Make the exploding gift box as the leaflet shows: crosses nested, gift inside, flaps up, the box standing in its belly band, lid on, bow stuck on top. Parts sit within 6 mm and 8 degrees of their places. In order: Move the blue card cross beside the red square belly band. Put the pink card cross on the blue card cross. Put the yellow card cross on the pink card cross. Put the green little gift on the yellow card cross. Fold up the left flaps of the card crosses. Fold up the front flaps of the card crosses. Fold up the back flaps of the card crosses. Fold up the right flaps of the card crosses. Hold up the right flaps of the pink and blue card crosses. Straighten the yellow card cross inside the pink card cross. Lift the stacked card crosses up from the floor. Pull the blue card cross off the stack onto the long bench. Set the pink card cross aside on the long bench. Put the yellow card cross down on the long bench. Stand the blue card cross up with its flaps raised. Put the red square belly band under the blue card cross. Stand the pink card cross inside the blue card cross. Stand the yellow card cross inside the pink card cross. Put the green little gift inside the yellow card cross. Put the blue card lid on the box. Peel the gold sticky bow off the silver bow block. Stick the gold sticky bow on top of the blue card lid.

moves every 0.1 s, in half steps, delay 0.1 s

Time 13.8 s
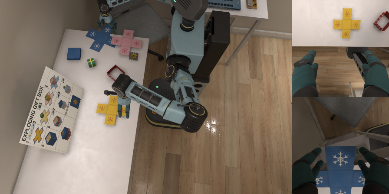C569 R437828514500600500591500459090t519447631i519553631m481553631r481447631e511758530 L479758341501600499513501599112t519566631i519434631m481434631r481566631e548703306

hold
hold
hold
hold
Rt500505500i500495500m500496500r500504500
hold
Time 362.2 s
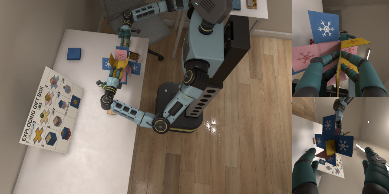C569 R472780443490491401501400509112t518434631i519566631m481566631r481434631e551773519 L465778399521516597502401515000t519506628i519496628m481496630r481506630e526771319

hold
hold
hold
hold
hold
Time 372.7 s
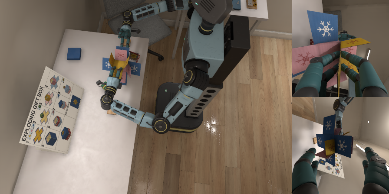C569 R472780443490491401501400509112t518434631i519566631m481566631r481434631e551773519 L465778399521515597502401515000t519506628i519496628m481496630r481506630e526771319

hold
hold
hold
hold
hold
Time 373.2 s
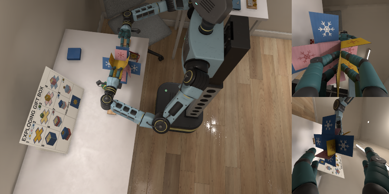C569 R472780443490491401501400509112t518434631i519566631m481566631r481434631e551773519 L465778399521516597502401515000t519506628i519496628m481496630r481506630e526771319

hold
hold
hold
hold
hold
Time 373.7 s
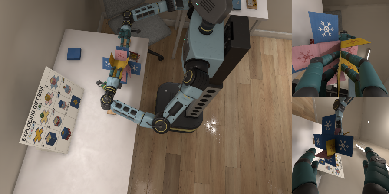C569 R472780443490491401501400509112t518434631i519566631m481566631r481434631e551773519 L465778399521516597502401515000t519506628i519496628m481496630r481506630e526771319

hold
hold
hold
hold
hold
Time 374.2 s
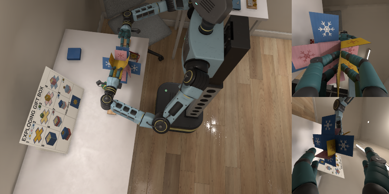C569 R472780443490491401501400509112t518434631i519566631m481566631r481434631e551773519 L465778399521516597502401515000t519506628i519496628m481496630r481506630e526771319

hold
hold
hold
hold
hold
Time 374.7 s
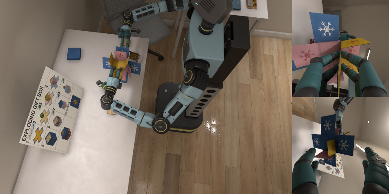C569 R472780443490491401501400509112t518434631i519566631m481566631r481434631e551773519 L465778399521516597502401515000t519506628i519496628m481496630r481506630e526771319

hold
hold
hold
hold
hold
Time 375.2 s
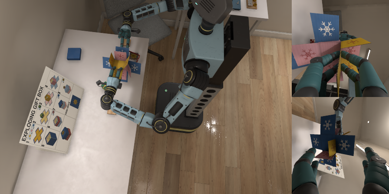C569 R472780443490491401501400509112t518434631i519566631m481566631r481434631e551773519 L465778399521516597502401515000t519506628i519496628m481496630r481506630e526771319

hold
hold
hold
hold
hold
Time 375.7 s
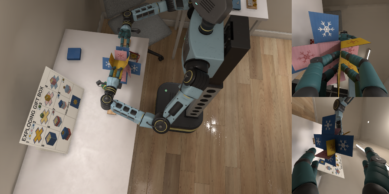C569 R472780443490491401501400509112t518434631i519566631m481566631r481434631e551773519 L465778399521516597502401515000t519506628i519496628m481496630r481506630e526771319

hold
hold
hold
hold
hold
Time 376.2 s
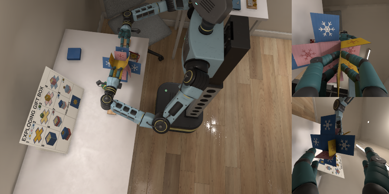C569 R472780443490491401501400509112t518434631i519566631m481566631r481434631e551773519 L465778399521515597502401515000t519506628i519496628m481496630r481506630e526771319

hold
hold
hold
hold
hold
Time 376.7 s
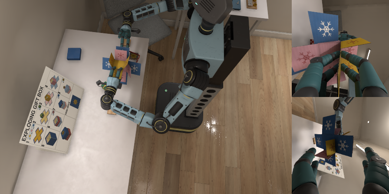C569 R472780443490491401501400509112t518434631i519566631m481566631r481434631e551773519 L465778399521516597502401515000t519506628i519496628m481496630r481506630e526771319

hold
hold
hold
hold
hold
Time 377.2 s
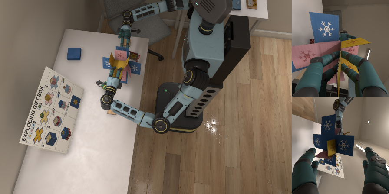C569 R472780443490491401501400509112t518434631i519566631m481566631r481434631e551773519 L465778399521516597502401515000t519506628i519496628m481496630r481506630e526771319

hold
hold
hold
hold
hold
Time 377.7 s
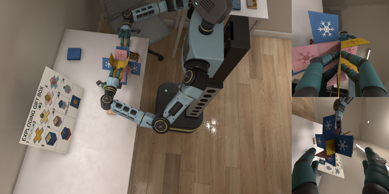C569 R472780443490491401501400509112t518434631i519566631m481566631r481434631e551773519 L465778399521516597502401515000t519506628i519496628m481496630r481506630e526771319

hold
hold
hold
hold
hold
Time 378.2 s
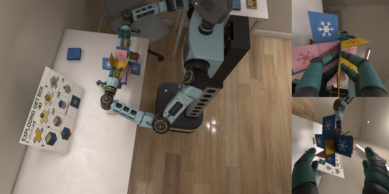C569 R472780443490491401501400509112t518434631i519566631m481566631r481434631e551773519 L465778399521516597502401515000t519506628i519496628m481496630r481506630e526771319

hold
hold
hold
Li500528480m500536469r500466473
hold
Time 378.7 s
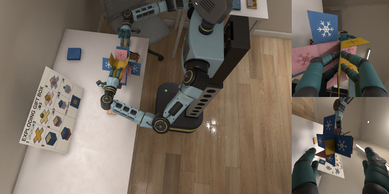C569 R472780443490491401501400509112t518434631i519566631m481566631r481434631e551773519 L465778399521515597502401515000t519506628i519496628m481496630r481506630e526771319

hold
hold
hold
hold
hold
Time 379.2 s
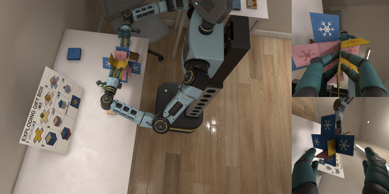C569 R472780443490491401501400509112t518434631i519566631m481566631r481434631e551773519 L465778399521516597502401515000t519506628i519496628m481496630r481506630e526771319

hold
hold
hold
hold
hold
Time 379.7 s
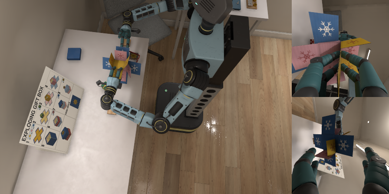C569 R472780443490491401501400509112t518434631i519566631m481566631r481434631e551773519 L465778399521516597502401515000t519506628i519496628m481496630r481506630e526771319

hold
hold
hold
hold
hold
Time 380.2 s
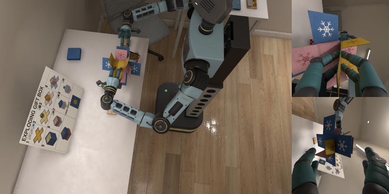C569 R472780443490491401501400509112t518434631i519566631m481566631r481434631e551773519 L465778399521516597502401515000t519506628i519496628m481496630r481506630e526771319

hold
hold
hold
hold
hold
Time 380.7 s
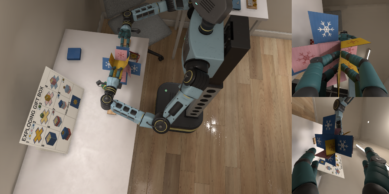C569 R472780443490491401501400509112t518434631i519566631m481566631r481434631e551773519 L465778399521515597502401515000t519506628i519496628m481496630r481506630e526771319

hold
hold
hold
hold
hold
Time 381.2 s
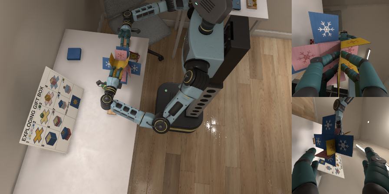C569 R472780443490491401501400509112t518434631i519566631m481566631r481434631e551773519 L465778399521516597502401515000t519506628i519496628m481496630r481506630e526771319

hold
hold
hold
hold
hold
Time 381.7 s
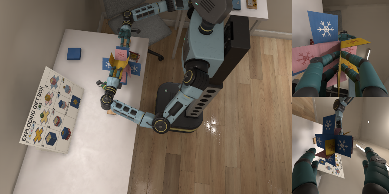C569 R472780443490491401501400509112t518434631i519566631m481566631r481434631e551773519 L465778399521516597502401515000t519506628i519496628m481496630r481506630e526771319

hold
hold
hold
hold
hold
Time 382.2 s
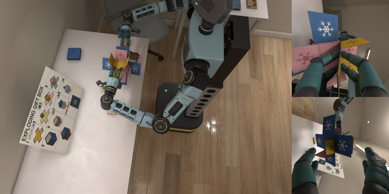C569 R472780443490491401501400509112t518434631i519566631m481566631r481434631e551773519 L465778399521516597502401515000t519506628i519496628m481496630r481506630e526771319

hold
hold
hold
hold
hold
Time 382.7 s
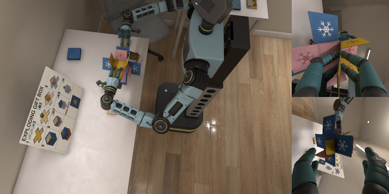C569 R472780443490491401501400509112t518434631i519566631m481566631r481434631e551773519 L465778399521516597502401515000t519506628i519496628m481496630r481506630e526771319

hold
hold
hold
hold
hold
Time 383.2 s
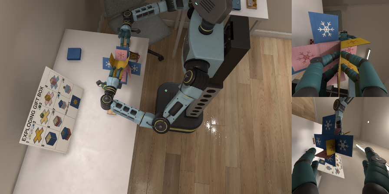C569 R472780443490491401501400509112t518434631i519566631m481566631r481434631e551773519 L465778399521516597502401515000t519506628i519496628m481496630r481506630e526771319

hold
hold
hold
hold
hold
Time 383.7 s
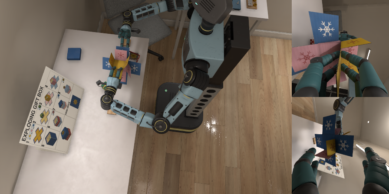C569 R472780443490491401501400509112t518434631i519566631m481566631r481434631e551773519 L465778399521515597502401515000t519506628i519496628m481496630r481506630e526771319

hold
hold
hold
hold
hold
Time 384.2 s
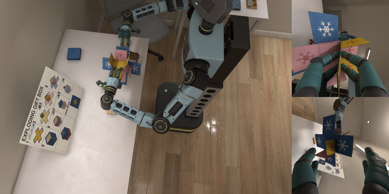C569 R472780443490491401501400509112t518434631i519566631m481566631r481434631e551773519 L465778399521515597502401515000t519506628i519496628m481496630r481506630e526771319

hold
hold
hold
hold
hold
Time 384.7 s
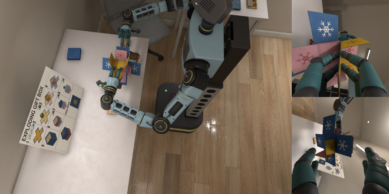C569 R472780443490491401501400509112t518434631i519566631m481566631r481434631e551773519 L465778399521516597502401515000t519506628i519496628m481496630r481506630e526771319

hold
hold
hold
hold
hold
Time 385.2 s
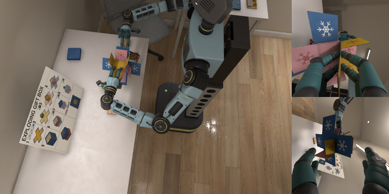C569 R472780443490491401501400509112t518434631i519566631m481566631r481434631e551773519 L465778399521516597502401515000t519506628i519496628m481496630r481506630e526771319

hold
hold
hold
hold
hold
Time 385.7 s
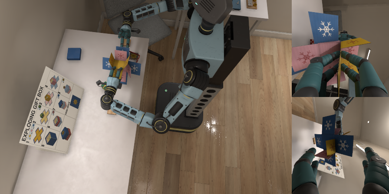C569 R472780443490491401501400509112t518434631i519566631m481566631r481434631e551773519 L465778399521515597502401515000t519506628i519496628m481496630r481506630e526771319

hold
hold
Lm500535470r500466472
hold
hold
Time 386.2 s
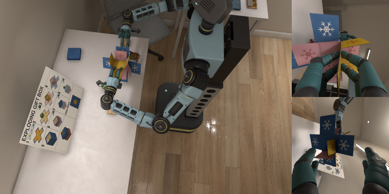C569 R472780443490491401501400509112t518434631i519566631m481566631r481434631e551773519 L465778399521516597502401515000t519506628i519496628m481496630r481506630e526771319

hold
hold
hold
hold
hold
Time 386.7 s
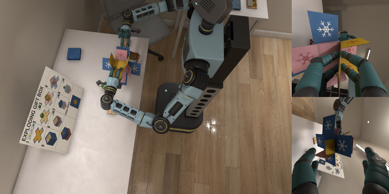C569 R472780443490491401501400509112t518434631i519566631m481566631r481434631e551773519 L465778399521515597502401515000t519506628i519496628m481496630r481506630e526771319

hold
hold
hold
hold
hold
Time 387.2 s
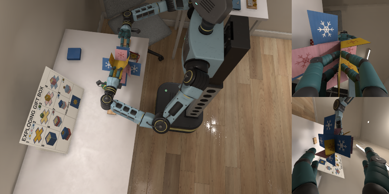C569 R472780443490491401501400509112t518434631i519566631m481566631r481434631e551773519 L465778399521516597502401515000t519506628i519496628m481496630r481506630e526771319

hold
hold
hold
hold
hold
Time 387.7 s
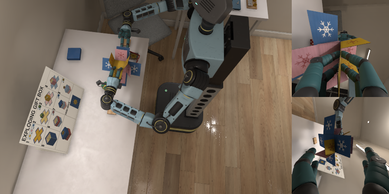C569 R472780443490491401501400509112t518434631i519566631m481566631r481434631e551773519 L465778399521515597502401515000t519506628i519496628m481496630r481506630e526771319

hold
hold
hold
hold
hold
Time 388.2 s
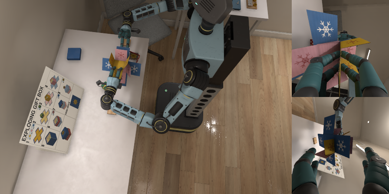C569 R472780443490491401501400509112t518434631i519566631m481566631r481434631e551773519 L465778399521515597502401515000t519506628i519496628m481496630r481506630e526771319

hold
hold
hold
hold
hold
